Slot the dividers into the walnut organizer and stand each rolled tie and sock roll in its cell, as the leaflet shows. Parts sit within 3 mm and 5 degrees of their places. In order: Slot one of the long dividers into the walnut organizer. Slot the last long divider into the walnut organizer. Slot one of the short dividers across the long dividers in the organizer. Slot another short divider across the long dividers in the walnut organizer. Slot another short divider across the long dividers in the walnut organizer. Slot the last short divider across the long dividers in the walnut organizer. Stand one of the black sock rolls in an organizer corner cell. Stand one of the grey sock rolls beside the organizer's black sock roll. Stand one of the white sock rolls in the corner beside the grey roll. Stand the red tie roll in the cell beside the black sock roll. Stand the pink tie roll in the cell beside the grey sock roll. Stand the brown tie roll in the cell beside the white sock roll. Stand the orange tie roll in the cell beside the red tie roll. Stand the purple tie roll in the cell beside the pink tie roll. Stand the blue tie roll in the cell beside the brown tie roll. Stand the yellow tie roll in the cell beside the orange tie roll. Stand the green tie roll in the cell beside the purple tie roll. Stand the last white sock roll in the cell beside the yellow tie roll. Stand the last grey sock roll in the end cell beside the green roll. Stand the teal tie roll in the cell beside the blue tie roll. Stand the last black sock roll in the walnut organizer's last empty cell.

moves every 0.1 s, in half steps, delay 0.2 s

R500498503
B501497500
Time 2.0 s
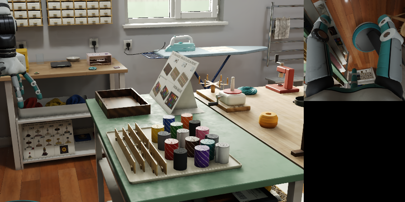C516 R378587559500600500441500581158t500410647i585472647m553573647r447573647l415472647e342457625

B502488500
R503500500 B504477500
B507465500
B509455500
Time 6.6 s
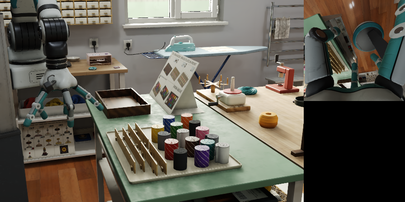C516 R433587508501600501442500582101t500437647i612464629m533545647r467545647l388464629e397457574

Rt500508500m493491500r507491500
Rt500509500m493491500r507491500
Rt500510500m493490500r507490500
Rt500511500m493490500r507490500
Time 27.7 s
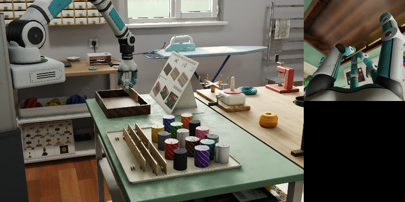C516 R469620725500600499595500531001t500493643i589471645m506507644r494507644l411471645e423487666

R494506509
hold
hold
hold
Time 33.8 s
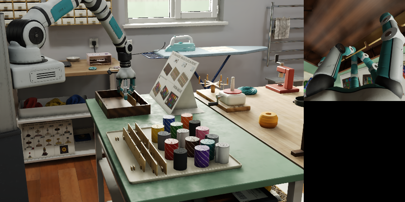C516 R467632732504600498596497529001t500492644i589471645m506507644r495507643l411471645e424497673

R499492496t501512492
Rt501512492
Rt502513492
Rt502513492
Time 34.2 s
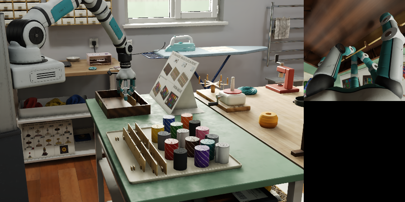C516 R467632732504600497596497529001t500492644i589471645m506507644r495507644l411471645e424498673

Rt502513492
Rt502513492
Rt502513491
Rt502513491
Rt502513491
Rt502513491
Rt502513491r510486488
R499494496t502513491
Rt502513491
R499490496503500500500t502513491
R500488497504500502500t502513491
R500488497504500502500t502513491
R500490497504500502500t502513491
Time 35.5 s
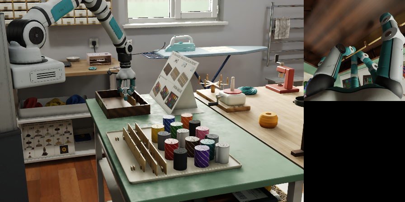C516 R467632731503600498596497529001t500492644i589471645m506507644r494507644l411471645e424497673

R499488498t502513491r511487488
R500488500503500500500t502514491
R502488499506500501500t502514491
Rt502514491
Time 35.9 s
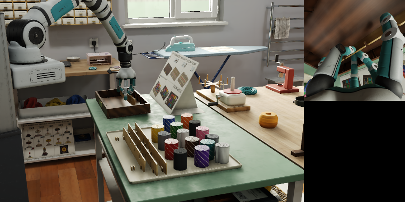C516 R467631731502600500596498529001t500492644i589471645m506507644r494507644l411471645e424496672

Rt502514491
Rt502514491m490488491
Rt502514490
Rt502515490
R498494497t502515490m490488490r511487489
Rt502515490
Rt502515490
Rt502515490
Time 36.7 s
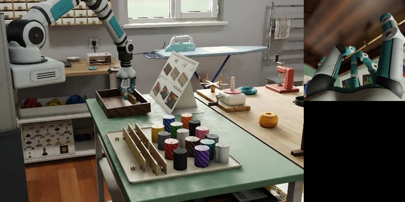C516 R467630732501600503596498529001t500492645i589471645m506506645r494506644l411471645e424495671

Rt502515490
Rt502515490
Rt502515490
R499498498498500501500t502515490r510487489
R500500497t502515490
R500500497t502515490
R500498497500500500500t502516490
R499498498t502516490m491487490
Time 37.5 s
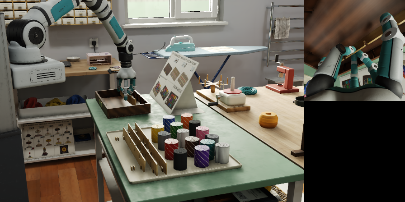C516 R467631732501600501596499529001t500492645i589471645m506506645r494506644l411471645e424496671

Rt502516489
R498498497498500501500t502516489
R498500497t502516489m490487489
Rt502515489
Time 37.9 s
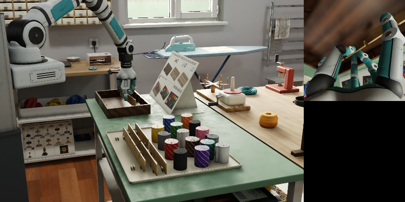C516 R467632732501600501596499529001t500492645i589471645m506506645r495506644l411471645e425496672

Rt502515489
Rt502515489
Rt502515489m491487489
R499498498t502515489
Rt502515489
Rt502515490
Rt502515490m491487490
Rt502516490
Rt502516490
Rt502516490
Rt502514491m492489491r508489491
Rt501506497m497495497r504495497
Rt500499500m501500500r499500500
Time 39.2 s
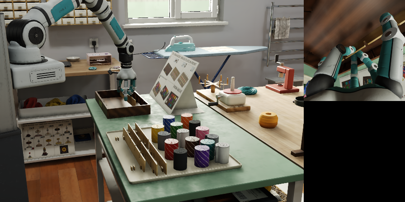C516 R467632732500600500596500529001t500492645i589471645m506506645r494507644l411471645e425497672

hold
Rt500499499m500500499r500500499
R499500496m500500499r500500499
Rt500498499m501501499r499502499
Rt500496500m502503500r498503500
Rm502503500r498503500
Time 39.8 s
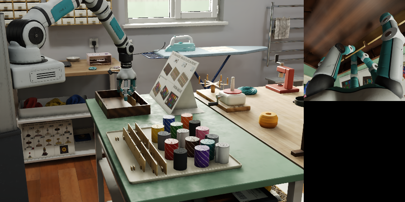C516 R467632732500600500596500529005t500490645i589471645m507508645r493508644l411471645e425497672

hold
Rt500498501i510497495m501502501r499502501l490497495
Rt500498501i513496492m501503501r499502502l487496492
Rt500497501i513496492m501503501r499502502l487496492
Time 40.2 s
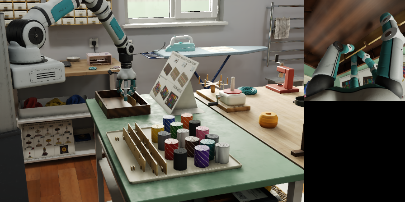C516 R467632731500600500596500529013t500486645i589471645m509511645r491511644l411471645e425497672

Ri512496491m501502501r499502501l488496491
Ri509497493l491497493
R499486498i507498495m500501501l493498495
R499474498i504499497l496499497
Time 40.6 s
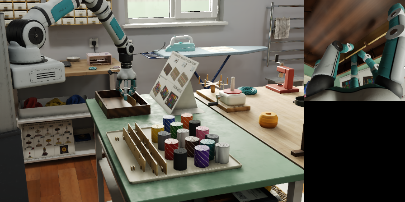C516 R467632732500600500596500529018t500483646i604466636m510513646r490513646l396466636e425497672

R500470493i504499497l496499497
R501472487
R506478474500498500500t500501500i501499499m499498499r501499500l499499499
R511484457t500500501m499499500r500501501
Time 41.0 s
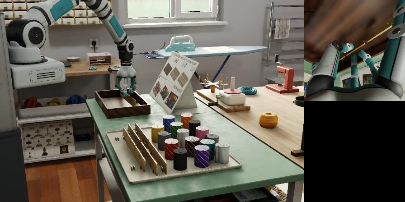C516 R467628731500600500596500529019t500483646i611464631m510514647r489514646l389464631e424494671

R513490443t500503501m497496500r502498501
R515492435t500505500i501500499m497496500r503497500l499500499
R513494436t500506500m497495500r503495500
R512494442t500506500m497495500r503495500
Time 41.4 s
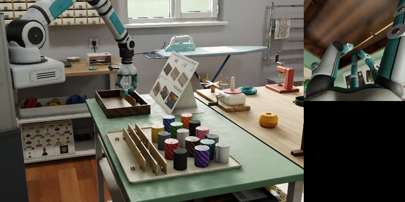C516 R469625723500600501595500530018t500483647i612463630m509513647r490514647l388463630e425489666

R513498446t500505500m497495500r503495500
R514498448t500506499m495494501r504495499
R513498449t500505499m495495501r505494501
R514496448500498500500t500502499i499500501m496496499r505496500l501500501
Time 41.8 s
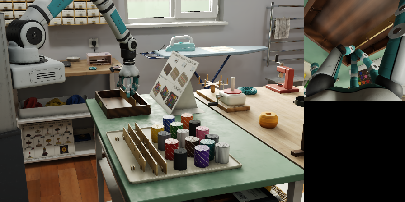C516 R472624711500600501595500530005t500491647i613463629m507508648r492509648l387463629e427485660

R512496452t500506497i497501503m493493496r506494495l503501503
R512498455t500511494i494502505m491490494r508492492l506502505
R509498464t500513493i494502505m489489493r509491491l506502505
R508496474i494502505l506502505
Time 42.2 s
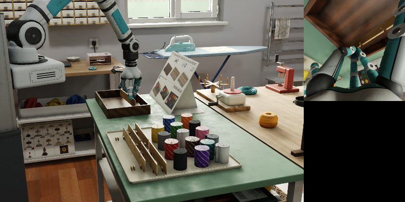C516 R475624700500600501595500531000t500493647i612464630m506504650r494505649l388464630e429482655

R504496485i494502505l506502505
Ri494502505l506502505
Ri494502504l506502504
Ri494502504l506502504
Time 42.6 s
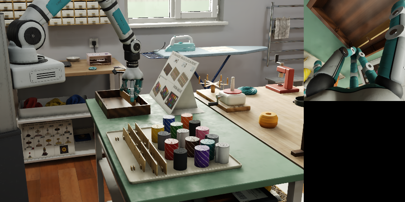C516 R477624695500600501595500531000t500495647i605466636m506504650r494505648l395466636e430481653

Ri495502503l505502503
R500500497i494502503l506502503
R500504497
R500506497i495501503l505501502
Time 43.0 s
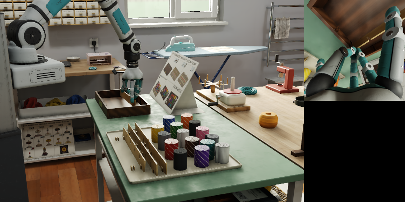C516 R477624695500600500595500531000t500495647i598468641m506504650r494505648l402468641e430481653

R499504498i495501502l505501502
R499506498l504501502
R499508498
R498510497
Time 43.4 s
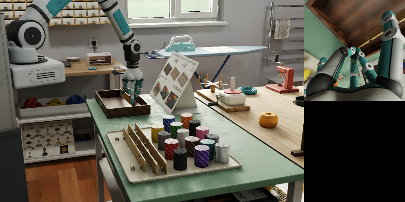C516 R477625695500600501595500531000t500495647i592470644m505504650r494505648l409470644e430481653

R498512497
R498516497
R498518497
R498520497m490490493
R498522497
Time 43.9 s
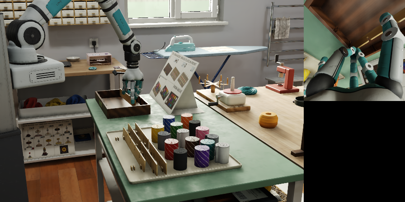C516 R477625695501600501595499531000t500494647i589471645m505503650r493504647l411471645e431482653

R502500499500500500500
Rt500513492
hold
R498498497
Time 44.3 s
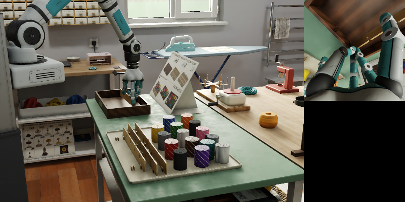C516 R477625695501600501595499531000t500494647i589471645m505503650r493504647l411471645e431482653

hold
hold
Rt500515491i502500500m488487491r511490492l498500499
R499504498t500523483i503499499m483480484r515484485l497499499
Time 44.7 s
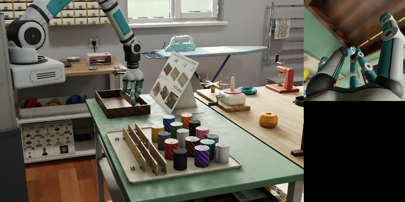C516 R478625695501600501595499531000t500494647i589471645m505503650r493504647l411471645e431482653

R499510498t500527478i502500499m479475479r518480480l498500499
R499514498t500527478i499500500r518480480l501500500
R498518497
R498522497i499501501
R495524496m480476479
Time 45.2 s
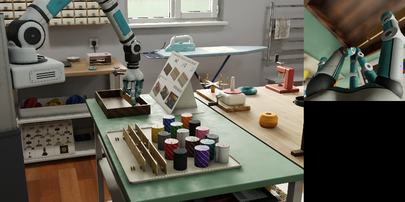C516 R478626696501600501595498531000t500495646i591470644m505503650r494503646l410471644e431482654

R499516498i499501501
R500504497i499500500
R499506496
R498510497
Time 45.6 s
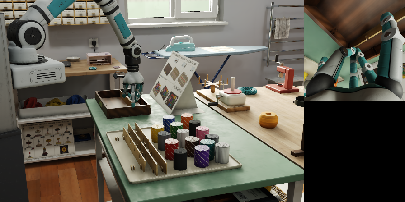C516 R478630696501600501595499531000t500496646i590471645m505503650r494503646l411471645e432484655

R499512498
R502514499
R500512497
R498512497
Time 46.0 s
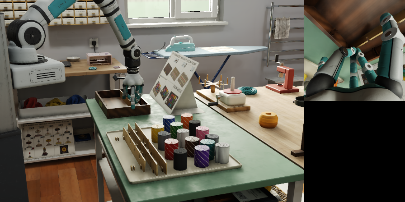C516 R478632696501600501595499531000t500496646i589471645m505503650r494503647l411471645e433486655

R498512497
hold
hold
hold
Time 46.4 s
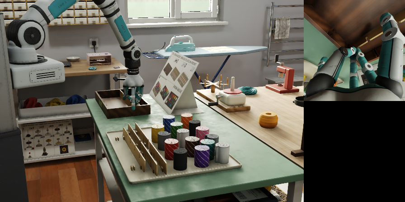C516 R478633696501600501595498531000t500496646i589471645m505503650r493503646l411471645e434487656

R499486496
R499472491
R499460486
R500456480t500524481i497501501m481477481r517482483l503501502
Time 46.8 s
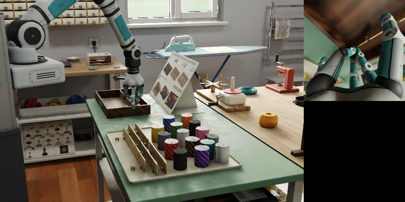C516 R478631696501600501595499531000t500496646i589471645m505503650r493503647l411471645e433486656

R501462470t500524482i498501501r517483483l502501501
R498474457t500525481i499500501m481477480r517482482
R498482442t500518487i507498497m485483486r513487488l494498497
R498484432t500507495i513496493m493493493r508495495l487496493
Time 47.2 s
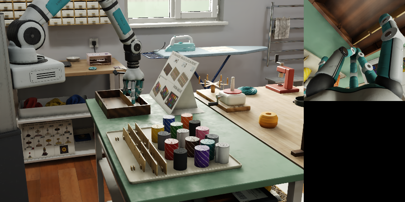C516 R478624691501600501595499531000t500496646i587472646m505504650r493503647l413471646e431480651

R495484422500502500500t500495500i520493487m501505498r501504499l479493487
R492486414t500497501m499502497r502502500l484495489
R492488407498500501500t500495501i512496491m501504498r501504500l488496491
R494490403t500493501i507498494m503506499r499506500l493498494
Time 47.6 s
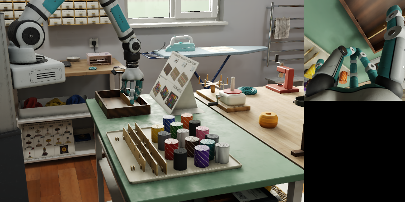C516 R478620676501600502595499530000t500494645i603466637m506506649r493505647l396466637e430474643

R493492401t500492500m502506498r498506499
R493494401t500495500
R494496403i503499497m501502500l498499498
R497496406
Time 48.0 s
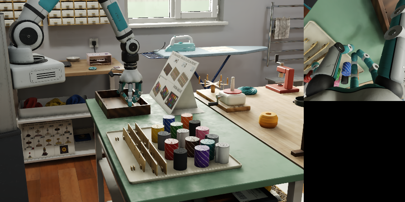C516 R477619655500600501595499530012t500486647i611464631m508511646r492511646l389464631e429469633

R498496412i503499497
R498498415498502501500l499500499
R498500415
R499500417
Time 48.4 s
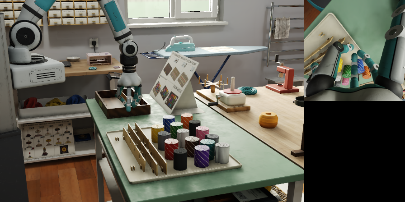C516 R476618635500600501595499530015t500485647i612464630m509513647r491512646l387463629e429466622

R499500417
R498502415l498499498
R500504414
R500504414
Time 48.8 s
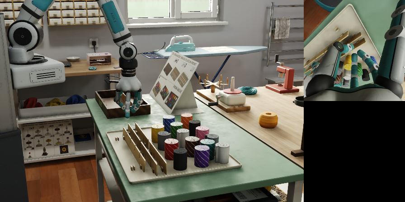C516 R477618617500600501596500530015t500485647i612464630m509513647r491512646l389464631e430465613

R501502416
R501502420497502500500
R504506423
R503508426
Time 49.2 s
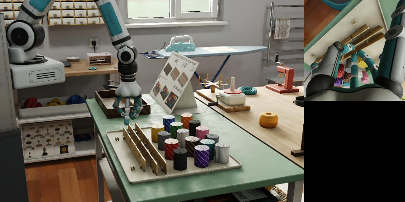C516 R477619599500600501596500529015t500485647i612464630m509513647r491512646l387463629e431466603

R506508429
R508510435
R509518447
R510526459
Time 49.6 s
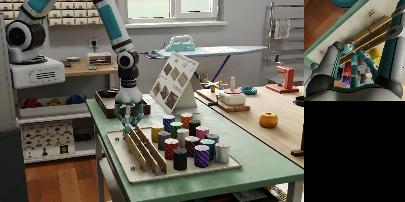C516 R479621583500600501596500529015t500485647i612464630m509513647r491512646l387463629e433468595

R508528470
R504526482
R501516492
hold
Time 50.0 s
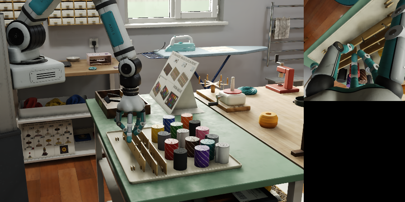C516 R481627575500600501596500529015t500485647i612464630m509513647r491512646l387463629e437473589

hold
hold
hold
hold
R497498502
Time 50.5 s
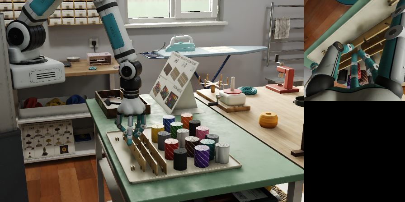C516 R481628574500600500596500529015t500485647i612464630m509513647r491512646l387463629e438474588

hold
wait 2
R498502501t500501499i501500499m499499499l501500500
R500506500t500504498i500500499m497496498r502497499l502501501
R500508500t500501501i501500499m499499500r500500501l500501500
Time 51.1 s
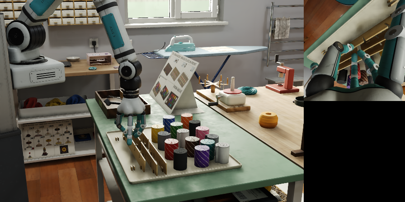C516 R481628575500600500596500529015t500485647i612464630m509513647r491512646l387463629e438474588

R500508500t500501499m499498499r501499499l498500498
R498508501t500506497i501500499m496495497r503495497l499500499
R498510501t500499500i504499496m500501500r500500501l496498496
R500510500l496498496
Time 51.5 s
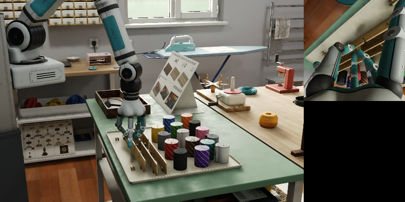C516 R481630575500600500596500529011t500487645i610465632m508510646r492511646l391465633e440476588

R500510500i504498496m502503502l496498496
R498510501t500499501r500501500l496499496
R498510501i504499496
R498510501
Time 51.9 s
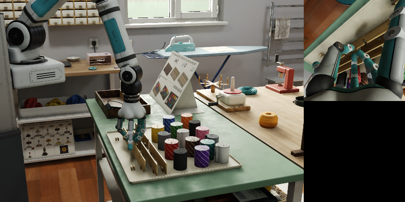C516 R481633575500600500596500529012t500486646i610464632m508511646r492511647l390464632e441477587

R497510500i503499497
R497510500
R499510498
R500508500
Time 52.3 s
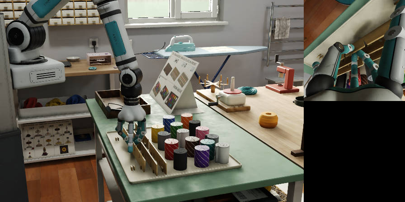C516 R481636575500600500596500529013t500486646i611464631m509512647r492512647l390464632e443479587

R498508501
R498506501
hold
hold
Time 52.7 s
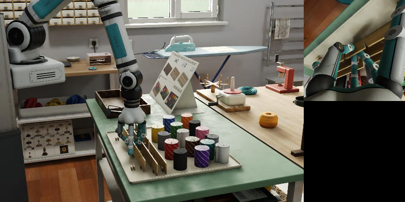C516 R482638575500600500596500529013t500486646i611464631m509512647r492512647l390464632e444481586

hold
R497500500t500503500i501500498m498497500r502497500l497499497
Rt500505500m497496500r503496500
Rm497495500r503496500
Rt500505500i503499497m496495499r503495499
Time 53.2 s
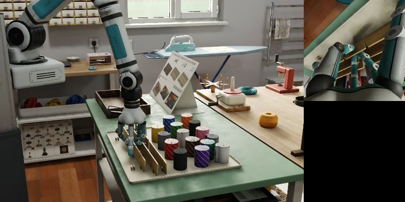C516 R482638575500600500596500529012t500487646i611464631m508511647r492511647l390464632e445481586

Rt500502500m495494501r505494501
Rt500505497m496495497r505494499
Rt500515490i501499499m490488489r510488490l500500499
Rt500525481i498501502m485481480r515481480l503501502
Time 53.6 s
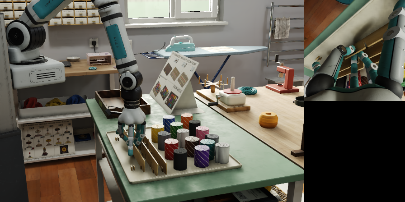C516 R482638575500600500596500529004t500491648i609465633m507508649r493508649l390464632e444481586

Rt500527479i495502504m483479479r516480478l505502504
Ri494502505r516479480l505501504
Rt500525481i494502504m484478481l503501502
Ri494502504l501500501
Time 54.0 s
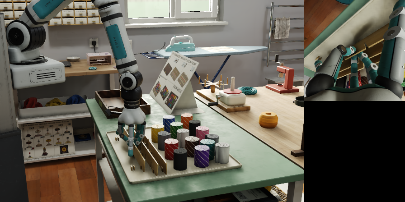C516 R482638575500600500596500529000t500493645i607465634m506507647r494507647l396466637e445481586

Ri495501503
Ri494502504l503501502
Ri494502504l502501501
hold
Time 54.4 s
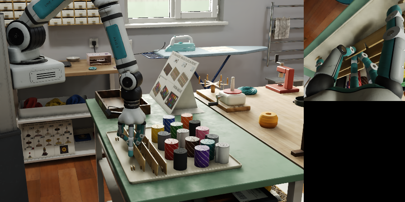C516 R482638575500600500596500529000t500493645i600468640m506507647r494507647l399467639e445481586

Rm484478480l502501501
R498494501l504501502
R498488501
R497484500l504501502
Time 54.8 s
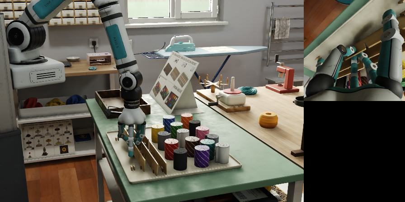C516 R482638575500600500596500529000t500493645i594469643m506507647r494507647l402468641e445481586

R497484500r516479481l504501502
R497484500
R498484501l504501502
R498484501
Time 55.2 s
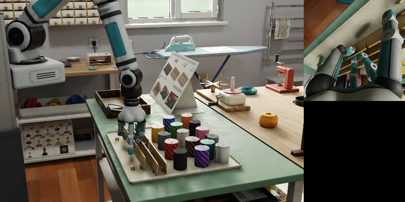C516 R482636575500600500596500529000t500493645i594470644m506507647r494507647l407470643e443479587

R498486501
R498476501
R498460504
R494448509
